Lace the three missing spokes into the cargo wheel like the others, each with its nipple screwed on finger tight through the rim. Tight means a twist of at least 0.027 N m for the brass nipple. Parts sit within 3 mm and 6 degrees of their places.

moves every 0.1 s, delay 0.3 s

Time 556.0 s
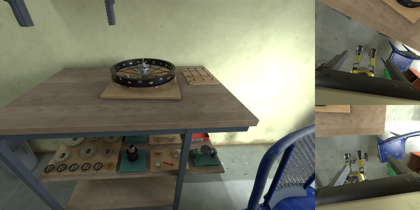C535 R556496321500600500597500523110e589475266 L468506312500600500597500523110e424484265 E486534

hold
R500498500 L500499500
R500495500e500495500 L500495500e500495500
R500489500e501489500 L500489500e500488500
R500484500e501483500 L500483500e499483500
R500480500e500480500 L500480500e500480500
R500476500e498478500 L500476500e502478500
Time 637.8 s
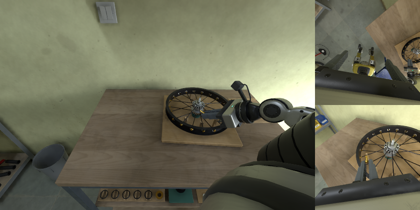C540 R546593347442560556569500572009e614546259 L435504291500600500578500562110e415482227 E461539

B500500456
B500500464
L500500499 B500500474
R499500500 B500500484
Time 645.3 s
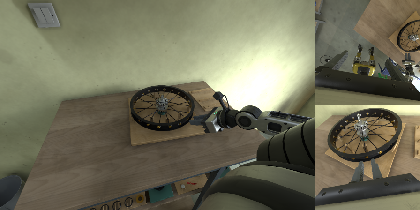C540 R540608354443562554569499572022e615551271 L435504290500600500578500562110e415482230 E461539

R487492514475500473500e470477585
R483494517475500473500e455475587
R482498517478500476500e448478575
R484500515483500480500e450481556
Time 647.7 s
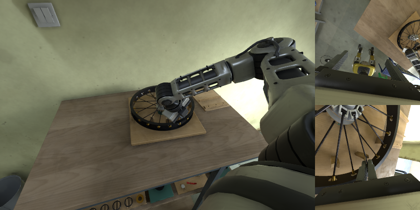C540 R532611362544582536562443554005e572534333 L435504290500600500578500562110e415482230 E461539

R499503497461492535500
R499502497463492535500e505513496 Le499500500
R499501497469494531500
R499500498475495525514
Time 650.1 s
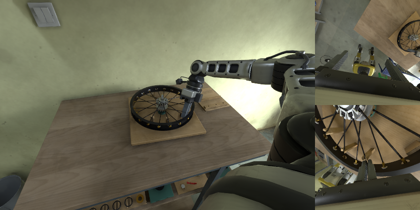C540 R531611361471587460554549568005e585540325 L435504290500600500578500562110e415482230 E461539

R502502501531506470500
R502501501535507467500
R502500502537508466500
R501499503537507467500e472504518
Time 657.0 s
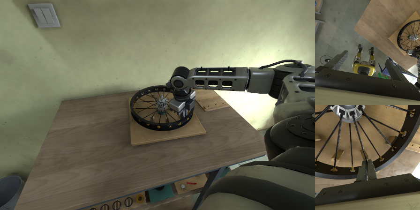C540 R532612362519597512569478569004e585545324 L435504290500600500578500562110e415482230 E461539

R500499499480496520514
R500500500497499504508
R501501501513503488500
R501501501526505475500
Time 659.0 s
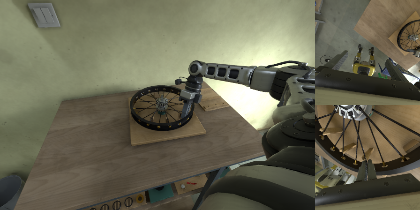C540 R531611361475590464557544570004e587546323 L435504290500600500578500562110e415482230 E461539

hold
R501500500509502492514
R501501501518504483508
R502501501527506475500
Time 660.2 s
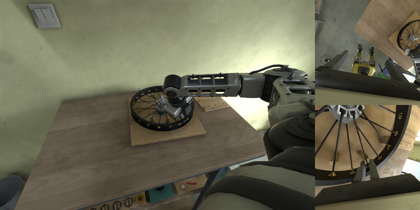C540 R532612363537588530565452559008e582549326 L435505290500600500578500562110e415482230 E461539

R500502497465493530500
R499502497462492535500
R498501498462493536500
R498500499465494533500
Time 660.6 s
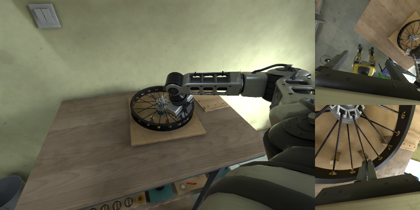C540 R532612362529593522568463564004e583548325 L435505290500600500578500562110e415482230 E461539

R498500499472494527500
R498500500483496518515
R500501500500500501508
R501502500516504485500
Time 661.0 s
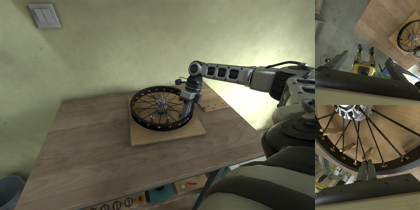C540 R531612361475590464557543570004e587546323 L435505290500600500578500562110e414482229 E461539

R502501501528506473500
R503500501534507468500
R503501502537507465500e494499505
R502500503538508464500
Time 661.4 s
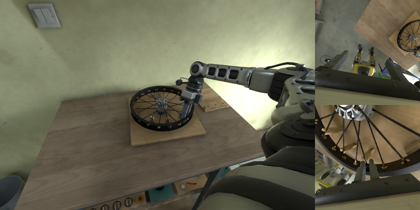C540 R531612361480594471560535572012e586547323 L435505290500600500578500562110e414482229 E461539

R501498504534507470500
R500498503525505478488
R500499501508502493500
R500501499490498509500
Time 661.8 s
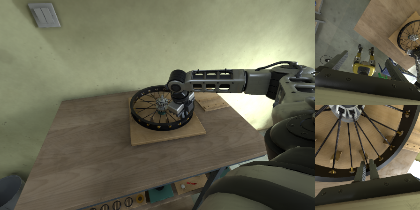C540 R532612362525595517568470567012e584546325 L435504290500600500578500562110e415482230 E461539

R500502498474495523500
R499502497464493532500
R499501497461492535500
R499499498462493535500
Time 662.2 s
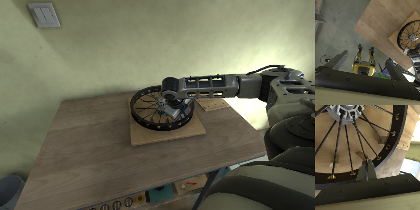C540 R532612363537588530565453559004e581549326 L435504290500600500578500562110e415482230 E461539

R499498498466494532500
R499499499473495526500
R500499500486497514514
R501500500504501497508
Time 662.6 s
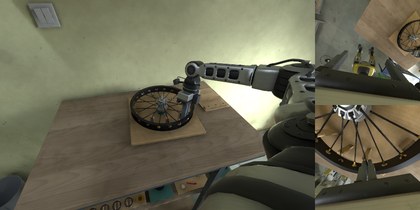C540 R531612362482594472561532572004e588544322 L435504290500600500578500562110e415482230 E461539

R501501500519504482500
R502502500529506472500
R502502501535507467500
R502501502538507465500
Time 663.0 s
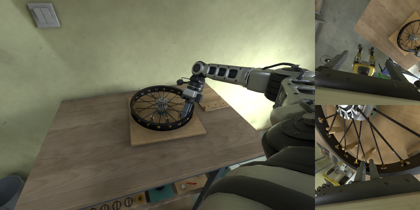C540 R531611361470586459554550568012e585548324 L435504290500600500578500562110e415482229 E461539

R502499502538507465500e477512514
R501497502532507472500
R500500501522505481488
R500501500504501496500
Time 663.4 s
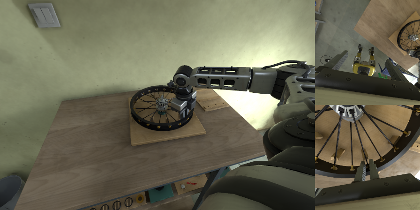C540 R532612362514599507569485571012e587545323 L435504290500600500578500562110e415482230 E461539

R500501499486497511500
R500503498472495524500
R499503497464493532500
R499502496461492535500
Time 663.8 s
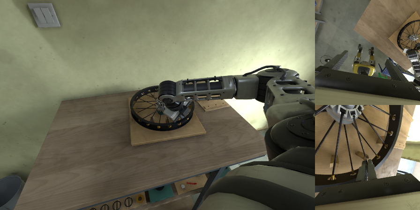C540 R532612362541585534564447556005e579550327 L435504290500600500578500562110e415482229 E461539

R499501497462493535500
R499500498467494531500
R499500499474495525514
R500500499489498511508
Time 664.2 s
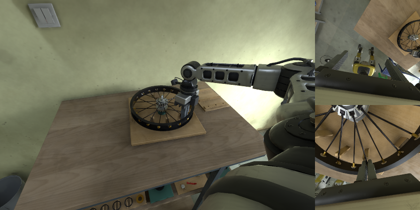C540 R531612362498599490567508574004e588544322 L435504290500600500578500562110e415482230 E461539

R501501500507501494500
R502501500522504479500
R502501501531506470500
R503501501535507466500
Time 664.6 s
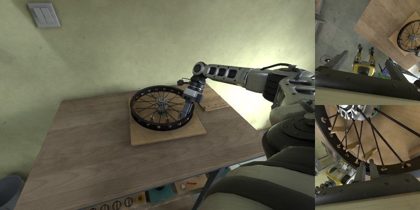C540 R531612361469585457552553567012e584548324 L435504290500600500578500562110e415482229 E461539

R503500502538508465500
R502499502537508467500e476514514
R501497502531507473500
R500500501522504481500
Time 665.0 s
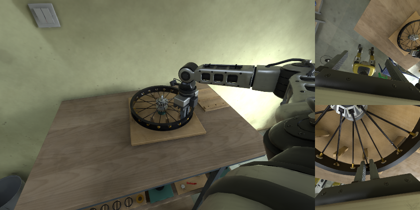C540 R532612362504600495568501573012e588544322 L435504290500600500578500562110e415482230 E461539

R500500501511502490500
R501500500
hold
hold
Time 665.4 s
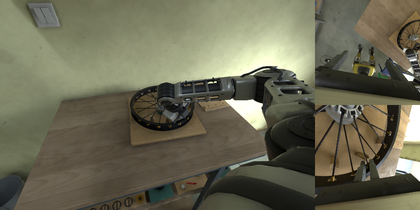C540 R532611362545581538562441553012e578550328 L435504290500600500578500562110e415482230 E461539

R500501499491498507488
R500502499481496516500
R499502498470494526500
R499502497463493533500
R499502497462493536500
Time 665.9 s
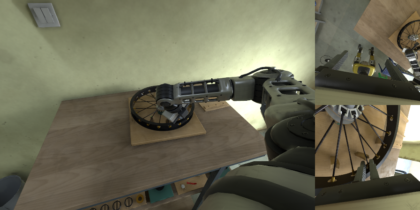C540 R532612362543584535563445555005e578550327 L435504290500600500578500562110e415482229 E461539

R499501498463493535500
R499500498467494531500
R499500498474495525514
R500500499489498510508
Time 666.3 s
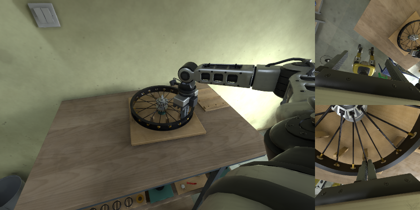C540 R532612362505600497568499573004e588543322 L435504290500600500578500562110e415482230 E461539

R501501500507501493500
R501501501522504480500
R502501502531506471500
R502500502535507466500
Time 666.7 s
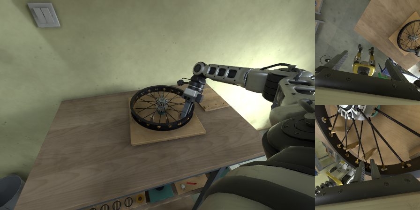C540 R531611361468584456551555566012e584548324 L435504290500600500578500562110e415482229 E461539

R502500502538508465500
R502499503538508467500
R501497503532506473500
R500499501519504483488
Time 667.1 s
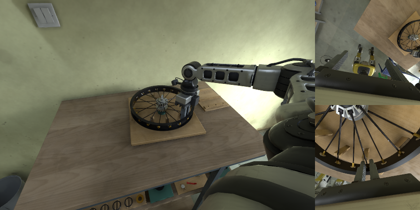C540 R532612362504600495568501573012e588544323 L435504290500600500578500562110e415482230 E461539

R499500501500501499500
R500502499483497515500
R500503498470494527500
R499502497463492533500
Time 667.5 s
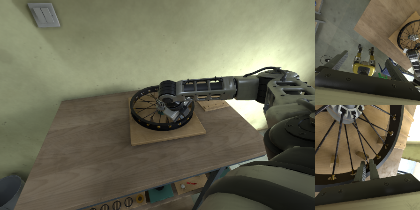C540 R532611362542584535563445555007e579551327 L435504290500600500578500562110e415482230 E461539

R499502497461492535500
R498500497463493535500
R498500498469494530500
R499499499476495523514
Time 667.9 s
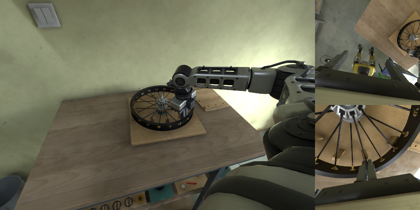C540 R532612362516598508569483570004e587545323 L435504290500600500578500562110e415482230 E461539

R500500500492499507508
R500500501510502491500
R501500501524505478500
R502501501532507470500
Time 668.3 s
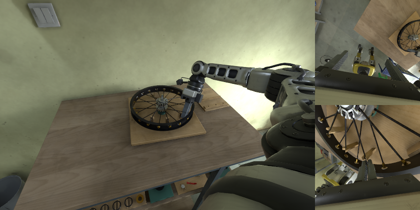C540 R531611361471587460554549568004e584549324 L435504290500600500578500562110e415482230 E461539

R502501501536507466500
R502500503539507464500
R501498503537507467500e474516515
R500497503530506474500
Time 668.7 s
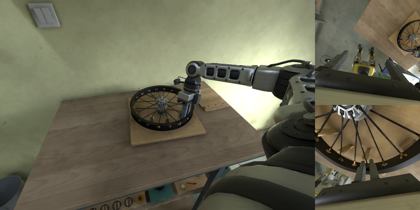C540 R531612361487597478564526573012e588544322 L435504290500600500578500562110e415482230 E461539

R500500502516504487488
R501501501497500503500
R501502498479496517500
R500503497467494528500
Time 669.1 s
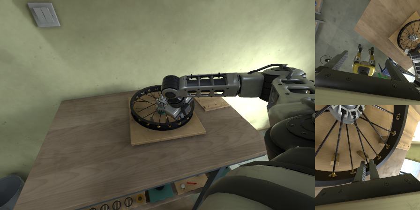C540 R532611362539586532564449558012e579549327 L435504290500600500578500562110e415482230 E461539

R499502497462493534500
R499502497462492535500
R500501497464493534500
R500500498470494529500
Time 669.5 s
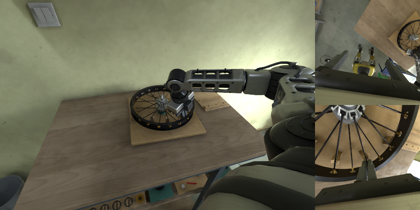C540 R532611362520597512569478569004e585545324 L435504290500600500578500562110e415482230 E461539

R501500498479496520514
R501501499496499504508
R501502500513502488500
R502502500525505475500
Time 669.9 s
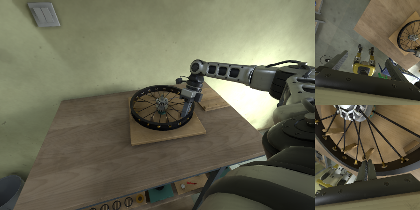C540 R531610362473589462555546569004e586546323 L435504290500600500578500562110e415482230 E461539

R502501501533507469500
R503500502537507466500
R502499502538508464500e482509511
R501498503535508468500
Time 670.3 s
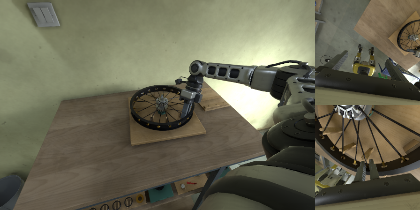C540 R531611361484595474562530573012e588545322 L435504290500600500578500562110e415482230 E461539

R500498502528506476488
R500500501512502490500
R500500500493499506500
R500502499477496520500
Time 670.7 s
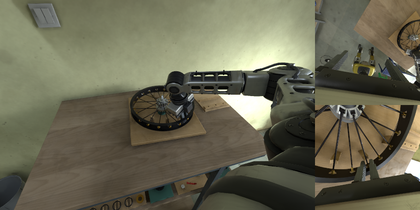C540 R532612362533591526566458562012e582548326 L435504290500600500578500562110e415482230 E461539

R499502497466493530500
R498501497462492535500
R498500498462493536500
R498499498465493533500
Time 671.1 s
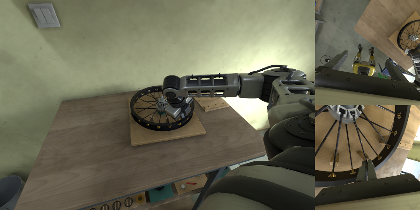C540 R532612362530593522568464564004e583548325 L435504290500600500578500562110e415482230 E461539

R499499499472494527500
R499499500480496520500
R499500500490498511500
R500500500497500503500
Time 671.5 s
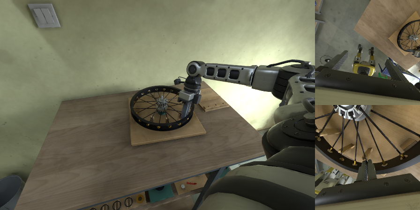C540 R531612361480593469560537572004e587546323 L435504290500600500578500562110e415482230 E461539

R500500500
hold
R500500501503501497515
R500501501510502490508
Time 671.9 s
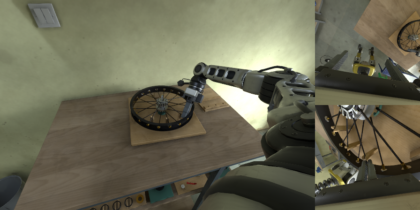C540 R531611361465580452548560564004e583550325 L435504290500600500578500562110e415482229 E461539

R501501501519504482500
R502501501528506474500
R502502501534507468500
R502502502537507465500
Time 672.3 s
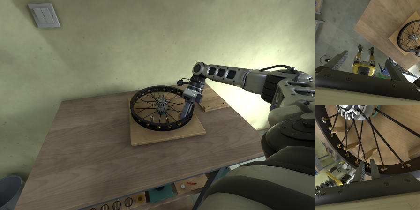C540 R531612361467583455551555566017e584549324 L435504290500600500578500562110e415482229 E461539

R502500503538507465500e479512513
R500498503534507470500e472516515
R500498502526506478488
R500499501508502493500
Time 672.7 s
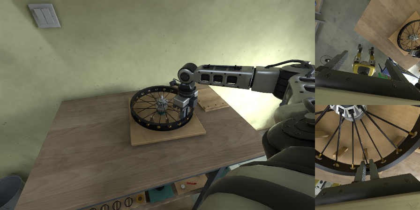C540 R532613362512599504569489572012e587545323 L435504290500600500578500562110e415482230 E461539

R500501499489498509500
R500503498474495522500
R500503496465493531500
R499502496462492535500
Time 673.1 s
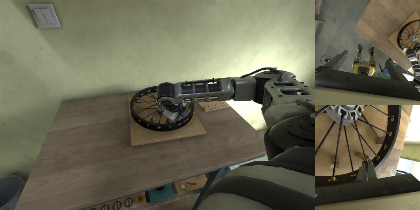C540 R532612363543583536563445554005e578551327 L435505290500600500578500562110e415482229 E461539

R500501496462493535500
R500500497466493531500
R500500498473494525500
R500500498485497514514
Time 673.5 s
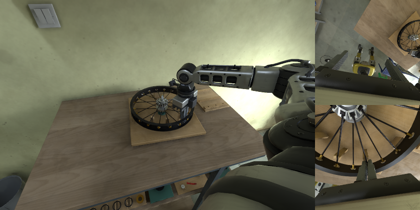C540 R531612362500600493568505573004e588544322 L435505290500600500578500562110e415482229 E461539

R501501499503501497508
R502502500518504482500
R502501500529506472500
R502501501535506467500
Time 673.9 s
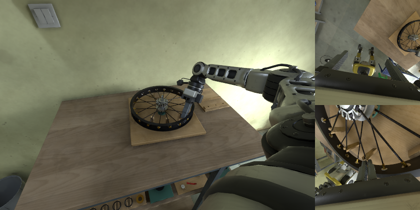C540 R531612361468584457552554567004e584549324 L435505290500600500578500562110e415482229 E461539

R502500502537507465500
R502499503538508465500
R501497502533507471500e471518515
R500500501522505480488e475514512
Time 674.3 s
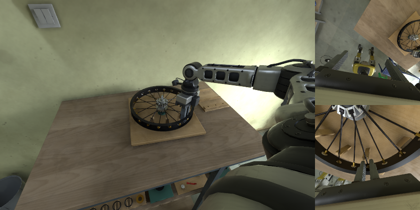C540 R532613361501600493567505574012e588544322 L435505290500600500578500562110e415482230 E461539

R500500501504501496500
R500502499486497512500
R500504498471495525500
R500503497463493533500
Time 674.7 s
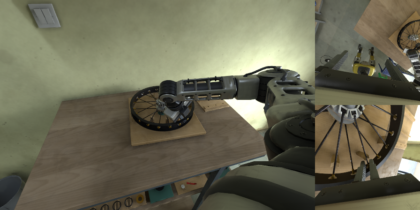C540 R532612362542584535563445555005e578550327 L435505290500600500578500562110e415482229 E461539

R499502497461492535500
R499501498463492535500
R499501498468494531500
R500500499475495524514
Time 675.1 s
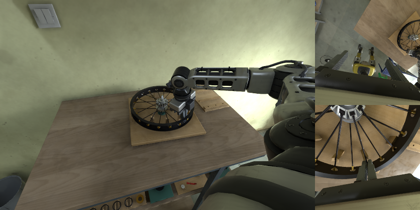C540 R532612362518598511569480569004e587544323 L435505290500600500578500562110e415482230 E461539

R501501499489498510508
R501501500507501494500
R502501500521504480500
R502500501531506471500
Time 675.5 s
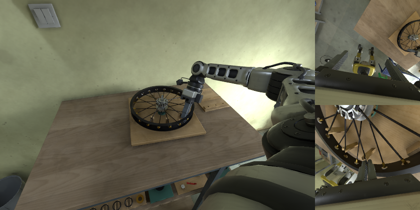C540 R531612361469585458552552567016e584548324 L435505290500600500578500562110e415482229 E461539

R502500501536507466500
R503500502538508465500
R502499503537508466500
R501498503531507473500e472518515
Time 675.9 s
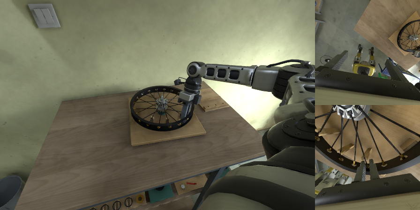C540 R532612361491598482565520574012e588544322 L435505290500600500578500562110e415482229 E461539

R500499501520504484488
R500499501501500500500
R501501499483497514500
R501502498469494526500
